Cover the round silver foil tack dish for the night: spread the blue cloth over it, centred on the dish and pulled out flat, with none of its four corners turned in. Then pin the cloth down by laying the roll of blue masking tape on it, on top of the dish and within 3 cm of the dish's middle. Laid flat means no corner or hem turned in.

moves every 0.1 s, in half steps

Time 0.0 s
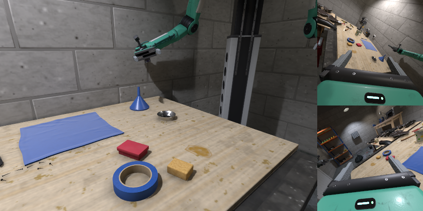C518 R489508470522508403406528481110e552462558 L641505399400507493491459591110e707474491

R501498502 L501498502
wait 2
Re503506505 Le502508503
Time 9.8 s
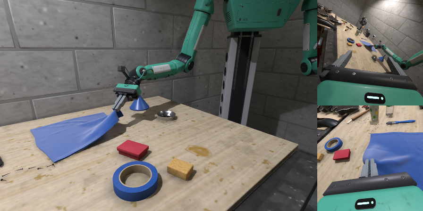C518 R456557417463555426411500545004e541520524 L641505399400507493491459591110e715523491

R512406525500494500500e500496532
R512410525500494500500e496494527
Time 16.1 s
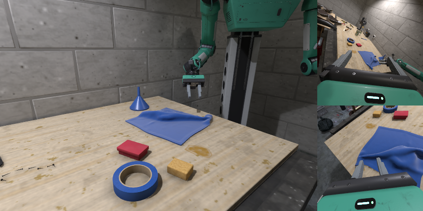C518 R544557456494563422400501508040e590499577 L641505399400507493491459591110e715523491

hold
hold
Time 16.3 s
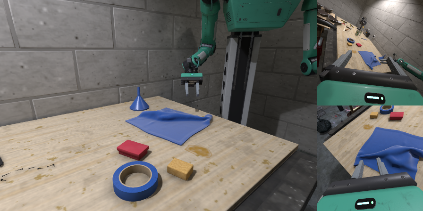C518 R542556457493563422400501510040e591498578 L641505399400507493491459591110e715523491

hold
hold
hold
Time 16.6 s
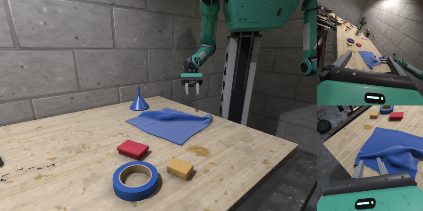C518 R542556457493563422400501510040e591498578 L641505399400507493491459591110e715523491

R500502500
hold
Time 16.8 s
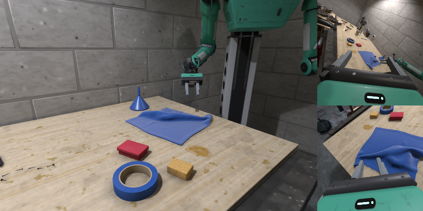C518 R542556457493563422400501510040e591498578 L641505399400507493491459591110e715523491

hold
hold
R482504512502510499497
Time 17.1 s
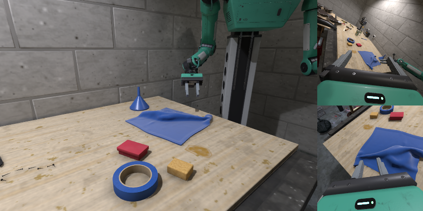C518 R542556457493563422400501510040e591498578 L641505399400507493491459591110e715523491

R465510523503520498492
R452514532504526499500
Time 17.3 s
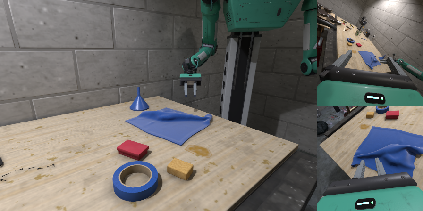C518 R539557459488563424401501516032e594498577 L641505399400507493491459591110e715523491

R448514534504528499500e530502487
R463510524504520499500e503498501
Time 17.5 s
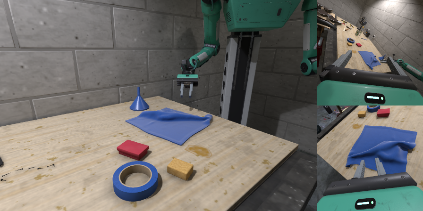C518 R534559462481565426403501526032e597499575 L641505399400507493491459591110e715523491

Re478494514
R495500503500502500495e469492518
